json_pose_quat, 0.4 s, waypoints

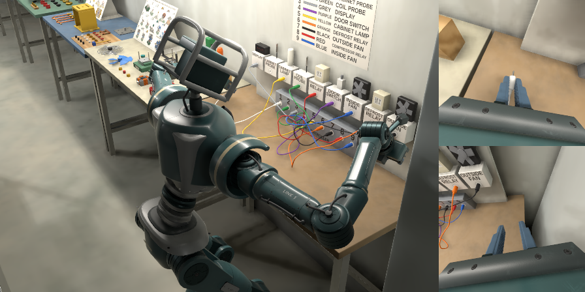R 476 -381 245, 69 14 -71, 21 -98 0, 30. L 567 641 59, 70 5 -71, 7 -100 -1, 12. Base. Camera -545 -1106 1021, 43 73 -53, 85 -53 -4
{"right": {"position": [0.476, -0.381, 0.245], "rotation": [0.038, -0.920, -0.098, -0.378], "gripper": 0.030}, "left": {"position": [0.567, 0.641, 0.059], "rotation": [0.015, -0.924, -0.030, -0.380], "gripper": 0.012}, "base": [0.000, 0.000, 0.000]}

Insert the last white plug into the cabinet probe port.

{"left": {"position": [0.543, 0.533, 0.164], "rotation": [0.007, -0.928, -0.011, -0.373], "gripper": 0.000}, "base": [0.000, 0.000, -0.001]}
